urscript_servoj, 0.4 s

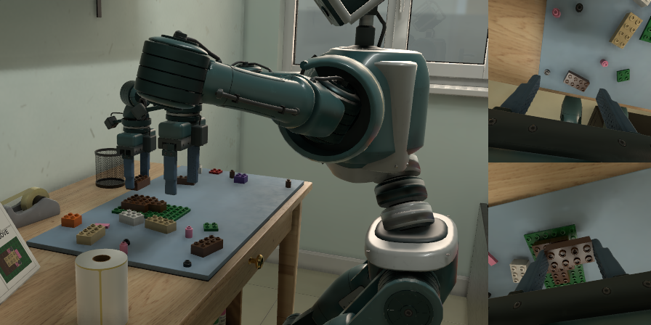R joints 89 6 -94 60 -89 86 -127, 550 -13 77, 0 0 -100, 2 -100 0, 63. L joints 116 60 -108 134 -78 85 -109, 321 214 156, 0 0 -100, 0 -100 0, 84. Torso joints 303. Base. Camera -134 1160 449, 32 -92 -23, -94 -34 4
servoj([1.5459, 0.1091, -1.6481, 1.0550, -1.5514, 1.4947, -2.2136]) # right
rq_move(110) # right
servoj([2.0271, 1.0548, -1.8880, 2.3381, -1.3553, 1.4839, -1.9001]) # left
rq_move(60) # left
set_torso([0.303])
set_base([0.000, 0.000, 0.0000])

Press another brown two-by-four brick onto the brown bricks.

servoj([1.5237, 0.0400, -1.6543, 1.0242, -1.5626, 1.4728, -2.1558]) # right
rq_move(133) # right
servoj([2.0268, 1.0559, -1.8884, 2.3391, -1.3557, 1.4834, -1.9002]) # left
